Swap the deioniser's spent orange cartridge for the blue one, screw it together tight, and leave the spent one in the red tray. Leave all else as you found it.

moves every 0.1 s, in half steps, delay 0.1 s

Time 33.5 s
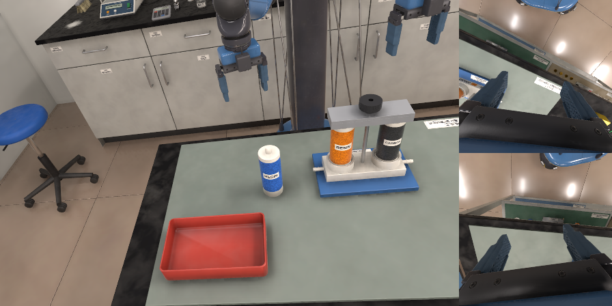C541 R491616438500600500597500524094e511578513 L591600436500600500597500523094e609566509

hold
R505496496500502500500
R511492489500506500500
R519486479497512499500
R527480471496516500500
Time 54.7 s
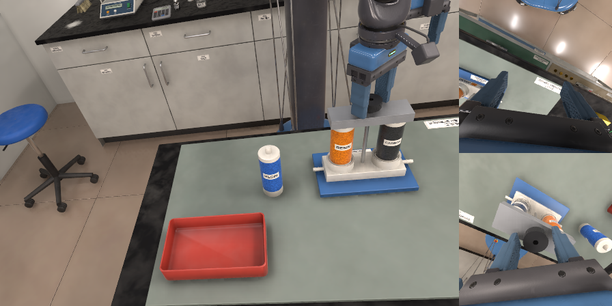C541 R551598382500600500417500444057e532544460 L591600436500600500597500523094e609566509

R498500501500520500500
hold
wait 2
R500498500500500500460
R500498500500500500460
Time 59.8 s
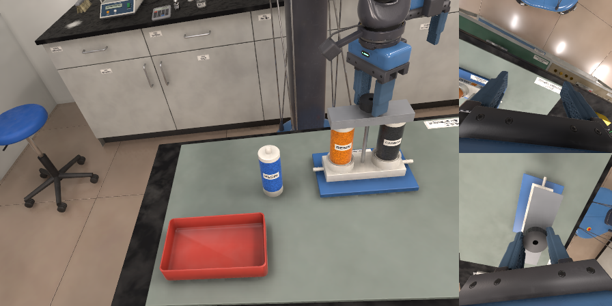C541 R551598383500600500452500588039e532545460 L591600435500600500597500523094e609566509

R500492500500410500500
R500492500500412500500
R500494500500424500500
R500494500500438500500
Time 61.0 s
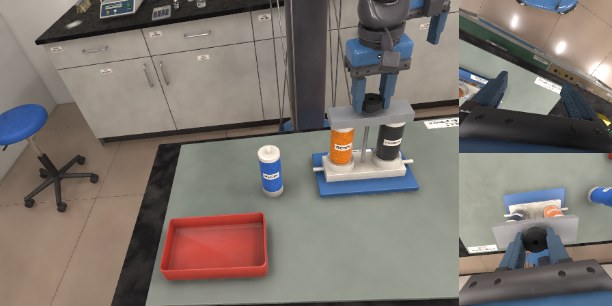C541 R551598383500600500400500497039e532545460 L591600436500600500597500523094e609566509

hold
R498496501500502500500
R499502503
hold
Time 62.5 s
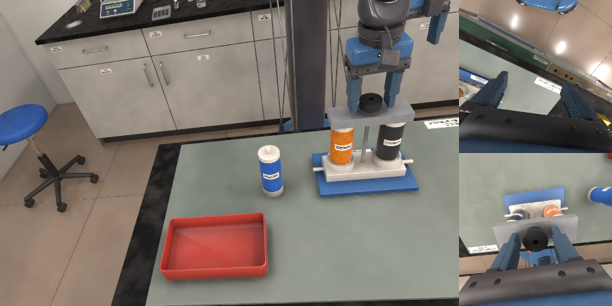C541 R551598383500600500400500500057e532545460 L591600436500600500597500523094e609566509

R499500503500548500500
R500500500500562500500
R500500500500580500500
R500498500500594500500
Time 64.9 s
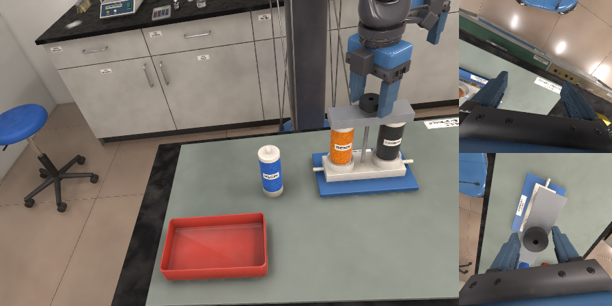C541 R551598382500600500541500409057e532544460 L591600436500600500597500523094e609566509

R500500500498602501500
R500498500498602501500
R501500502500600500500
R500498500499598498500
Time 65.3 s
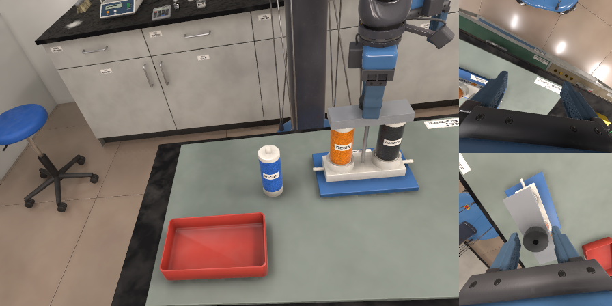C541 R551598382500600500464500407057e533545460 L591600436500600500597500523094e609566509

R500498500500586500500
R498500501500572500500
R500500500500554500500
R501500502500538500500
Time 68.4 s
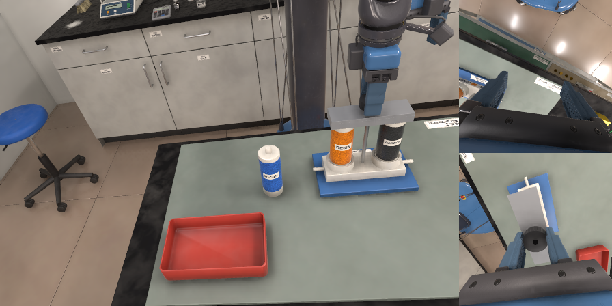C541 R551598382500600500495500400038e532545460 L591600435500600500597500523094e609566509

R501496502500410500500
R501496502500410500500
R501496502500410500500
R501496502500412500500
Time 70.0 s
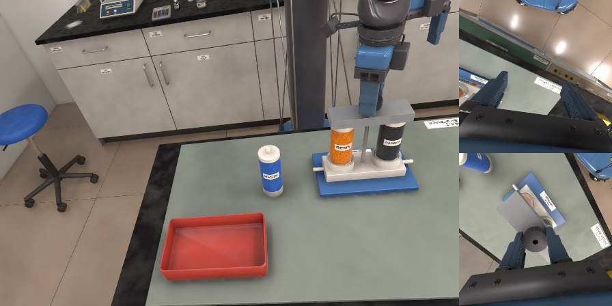C541 R551598382500600500543500590038e532545460 L591600435500600500597500523094e609566509

R501496502500412500500
R501496502500412500500
R501496502500410500500
R501496502500410500500
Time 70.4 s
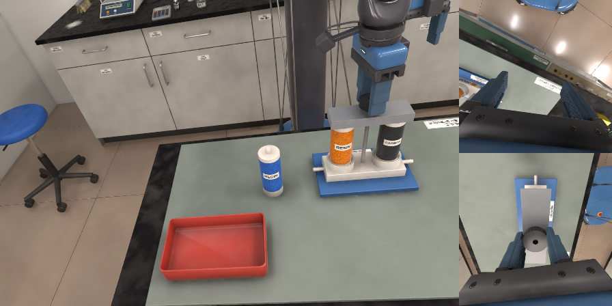C541 R551598382500600500476500597038e532545460 L591600435500600500597500523094e609566509

R499496503500410500500
R499496503500410500500
R499496503500412500500
R501496502500414500500
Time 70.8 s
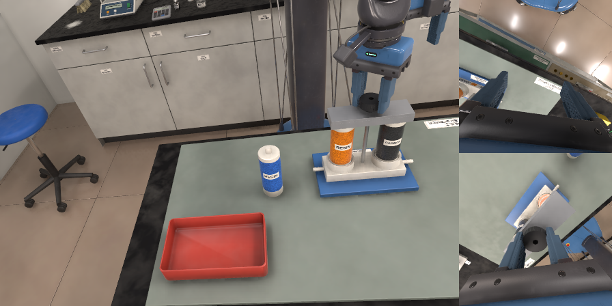C541 R551598383500600500420500560038e532545460 L591600435500600500597500523094e609566509

R501496502500424500500
R501496502500436500500
R501496502500452500500
R501498502500466500500 L501498502
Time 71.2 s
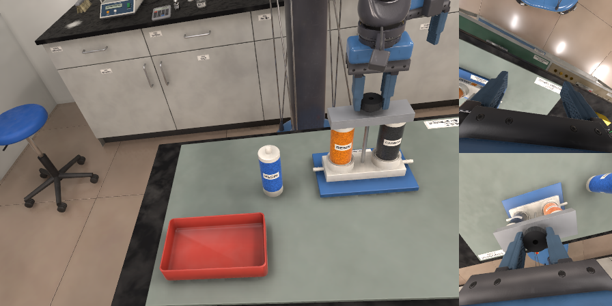C541 R551597383500600500400500510038e532544460 L591600435500600500597500523094e609566509

R501498502500482500500
hold
hold
R501496502
R501494502
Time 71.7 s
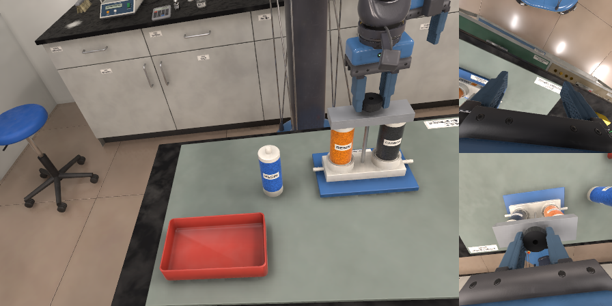C541 R551597383500600500400500498038e532544460 L591600436500600500597500523094e609566509

hold
hold
R501494502500500500518
hold
hold
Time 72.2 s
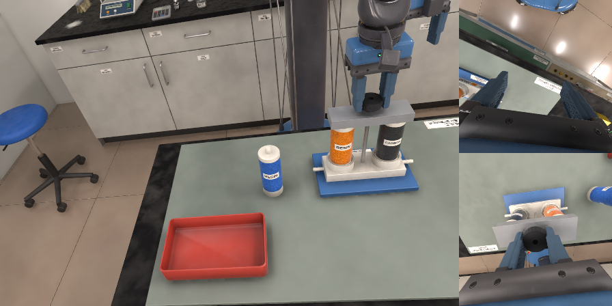C541 R551597383500600500400500498038e532545460 L591600435500600500597500523094e609566509

hold
hold
hold
hold
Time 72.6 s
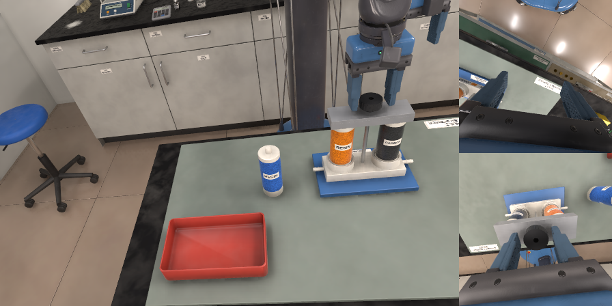C541 R551597383500600500400500498056e532544460 L591600436500600500597500523094e609566509

hold
hold
R498502501498514501500
R500504500498532501500
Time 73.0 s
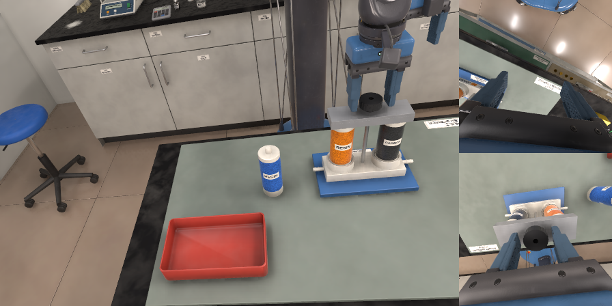C541 R551597383500600500400500498056e532544460 L591600436500600500597500523094e609566509

R500504500500548500500
R500500500500562500500
R500498500500580500500
R501498502500594500500
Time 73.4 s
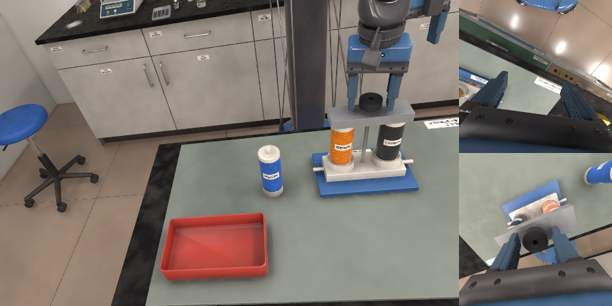C541 R551598383500600500406500533056e532545460 L591600436500600500597500523094e609566509

R501498502500600500500
R500500500500602500500
R500500500500602500500
R498500501500600500500
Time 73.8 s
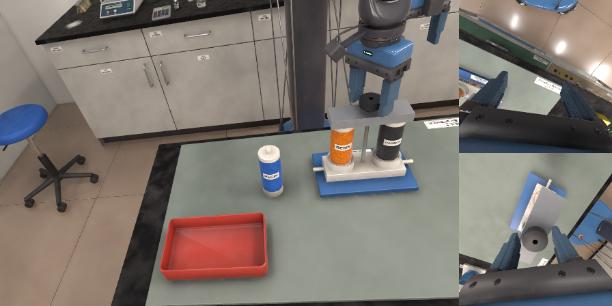C541 R551598383500600500454500589056e533545460 L591600436500600500597500523094e609566509

R498500501500600500500
R500498500500602500500
R500498500500602500500
R501500502500600500500
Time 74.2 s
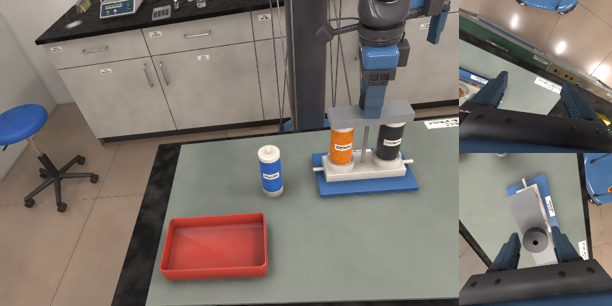C541 R551598382500600500529500596056e532545460 L591600436500600500597500523094e609566509

R501500502500600500500
R500498500500600500500
R500498500500602500500
R500498500500602500500
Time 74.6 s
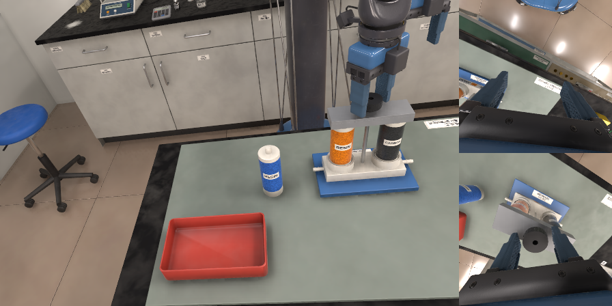C541 R551598382500600500588500548056e533544460 L591600436500600500597500523094e609566509

R501500502500600500500
R501500502500600500500
R501500502500602500500
R500498500500602500500
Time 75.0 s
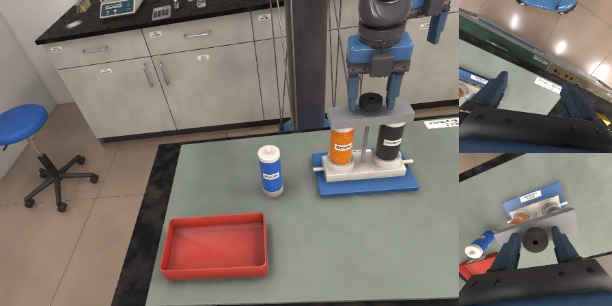C541 R551598382500600500596500473056e533544460 L591600436500600500597500523094e609566509

R500498500500602500500
R500500500498600501500
R498500501498600501500
R500500500499602498500
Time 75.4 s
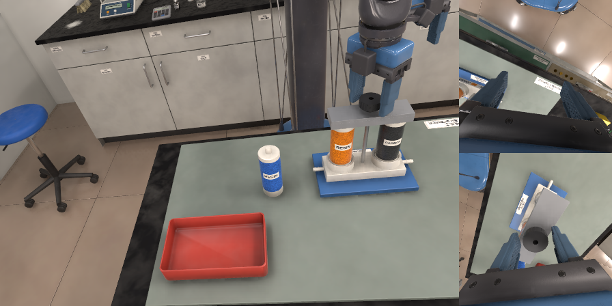C541 R551598382500600500549500413056e533544460 L591600436500600500597500523094e609566509

R500498500499602498500
R500498500500600500500
R500500500500602500500
R501500502500600500500
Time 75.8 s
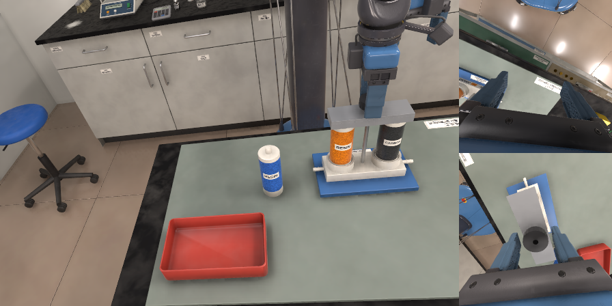C541 R551598382500600500474500403056e532545460 L591600436500600500597500523094e609566509

R501498502500586500500
R500498500500570500500
R500498500500554500500
R498500501500538500500
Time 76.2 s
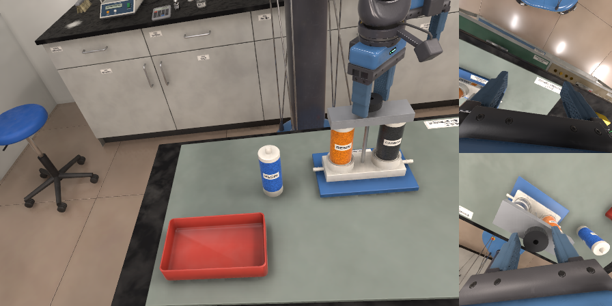C541 R551597383500600500420500440056e532545460 L591600436500600500597500523094e609566509

R500500500500520500500
hold
hold
hold
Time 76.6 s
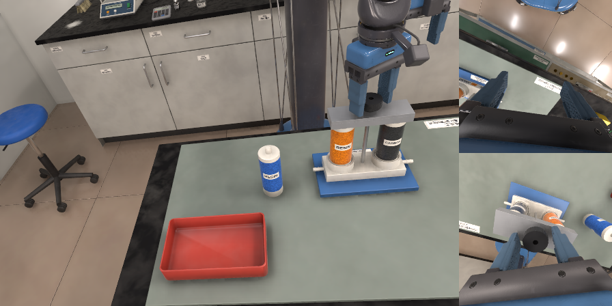C541 R551598382500600500410500456056e532544460 L591600436500600500597500523094e609566509

R499498503500500500460
R499498503500500500460
R500500500500500500460
hold
hold
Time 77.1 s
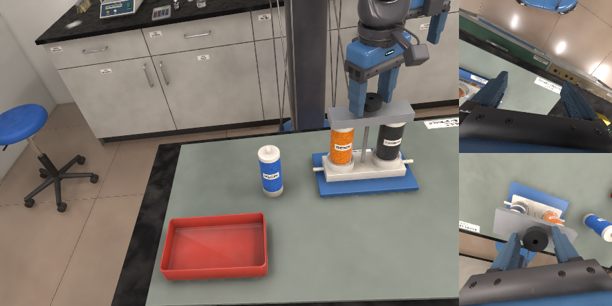C541 R551598383500600500410500456051e532545460 L591600436500600500597500523094e609566509

R500498500500500500460
R500498500500500500490
R500498500500500500490
R500498500500500500490
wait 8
R500494500500486500500
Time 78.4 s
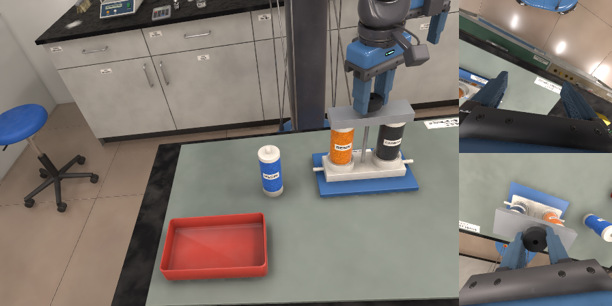C541 R551598383500600500410500456038e532544460 L591600436500600500597500523094e609566509

R500490500500472500500
R500490500500458500500
R500490500500444500500
R500490500500428500500
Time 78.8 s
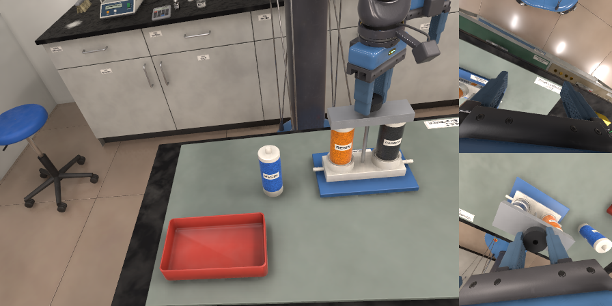C541 R551598382500600500424500435038e532545460 L591600435500600500597500523094e609566509

R500490500500416500500
R500490500500412500500
R500490500500412500500
R500490500500410500500
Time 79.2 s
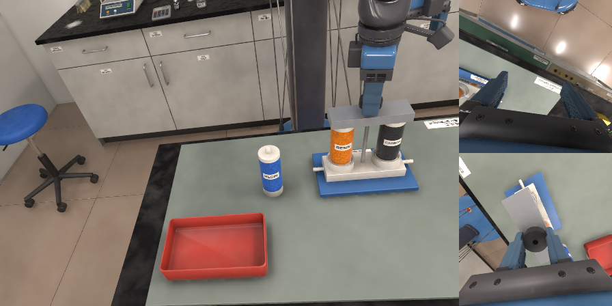C541 R551597382500600500478500402038e532545460 L591600435500600500597500523094e609566509

R500490500500410500500
R500490500500412500500
R500490500500410500500
R500490500500410500500
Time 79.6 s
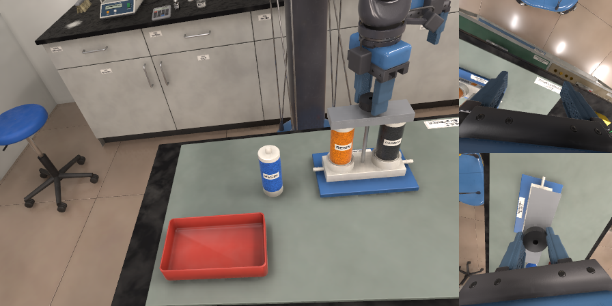C541 R551597382500600500545500410038e532545460 L591600435500600500597500523094e609566509

R500490500500412500500
R500490500500410500500
R500490500500410500500
R500490500500410500500
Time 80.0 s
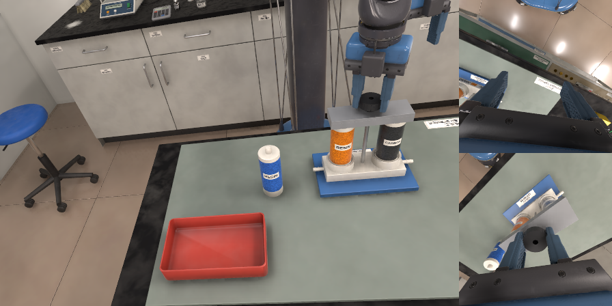C541 R551597382500600500591500459038e532545460 L591600435500600500597500523094e609566509

R500490500500410500500
R500490500500410500500
R500490500500412500500
R500490500500412500500
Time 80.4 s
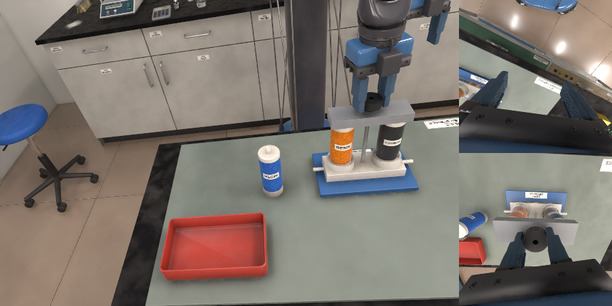C541 R551597382500600500596500527038e532545460 L591600435500600500597500523094e609566509

R500490500500410500500
R500490500500410500500
R500490500500410500500
R500490500500410500500
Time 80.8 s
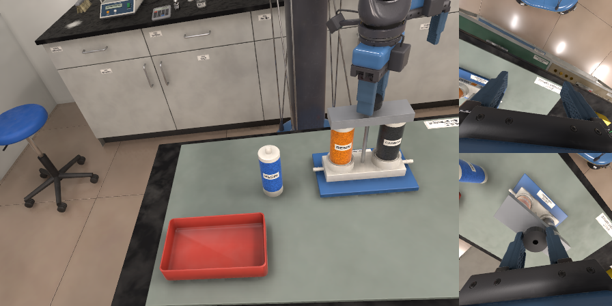C541 R551597382500600500558500582038e532545460 L591600435500600500597500523094e609566509

R500492500500412500500
R500492500500412500500
R500492500500410500500
R500492500500410500500
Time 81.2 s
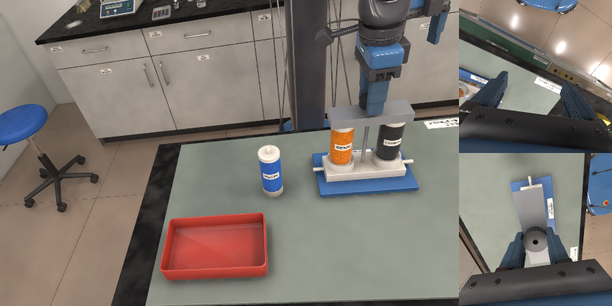C541 R551597382500600500493500600038e532545460 L591600436500600500597500523094e609566509

R500492500500412500500
R498492501500410500500
R498492501500410500500
R500492500500412500500
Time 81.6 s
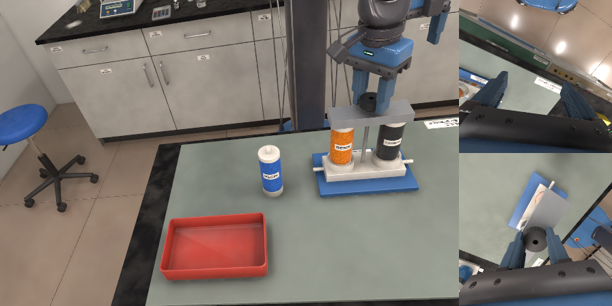C541 R551597383500600500431500572038e532545460 L591600436500600500597500523094e609566509

R500492500500414500500
R500492500500422500500
R500492500500436500500
R500492500500452500500
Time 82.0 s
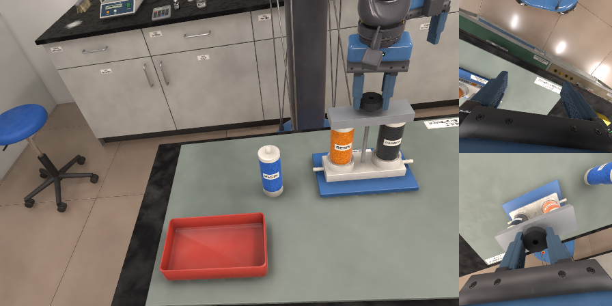C541 R551597383500600500402500519038e532545460 L591600436500600500597500523094e609566509

R500492500500468500500
R500492500500482500500
hold
hold
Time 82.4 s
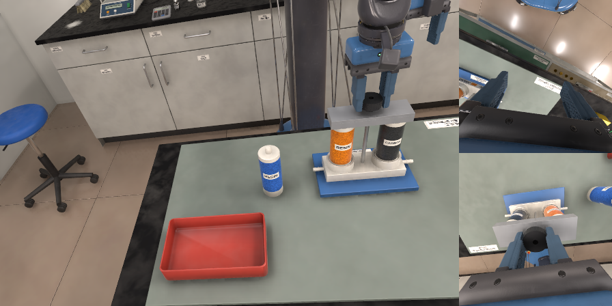C541 R551597383500600500400500498038e532545460 L591600436500600500597500523094e609566509

R500492500500502500519
hold
hold
hold
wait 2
